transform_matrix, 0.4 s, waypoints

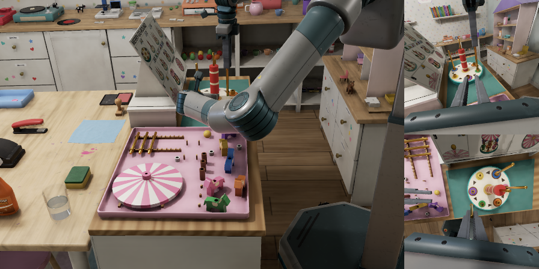R 557 46 982, 0 0 -100, 24 -97 0, 9. L 538 213 916, 28 -89 -36, -95 -30 0, 20. Base. Camera -224 1376 1570, 49 -71 -50, -84 -54 -5
right matrix: 0.970 0.243 0.002 0.557 0.243 -0.970 0.003 0.046 0.003 -0.002 -1.000 0.982; gripper: 0.009
left matrix: 0.109 -0.954 0.279 0.538 -0.339 -0.299 -0.892 0.213 0.934 0.002 -0.356 0.916; gripper: 0.020
base: 0.000 0.000 0.000

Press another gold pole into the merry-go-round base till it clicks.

right matrix: 0.970 0.243 0.000 0.592 0.243 -0.970 -0.001 -0.062 0.000 0.001 -1.000 0.963; gripper: 0.000
left matrix: 0.246 -0.925 0.288 0.565 -0.612 -0.379 -0.694 0.272 0.751 -0.006 -0.660 0.906
